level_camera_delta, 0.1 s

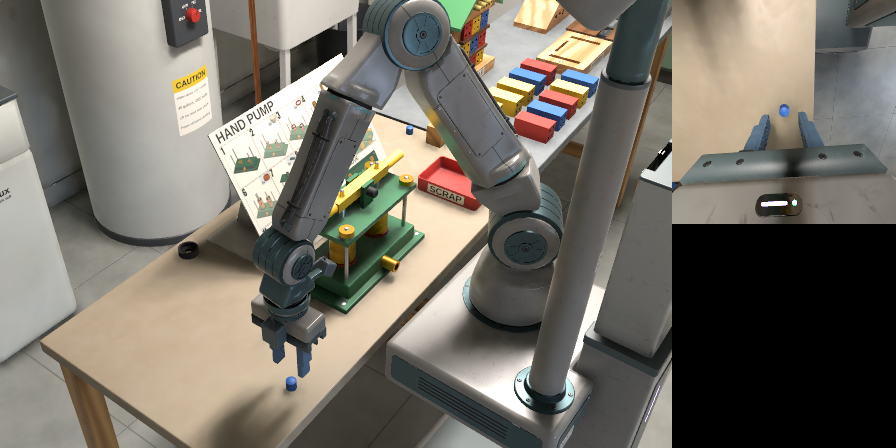R -72 904 805, 1 100 0, 81 0 -59, 40. Base. Camera 965, 0 61 79, 100 0 0

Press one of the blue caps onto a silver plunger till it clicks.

R500512501500500501500 B500500500
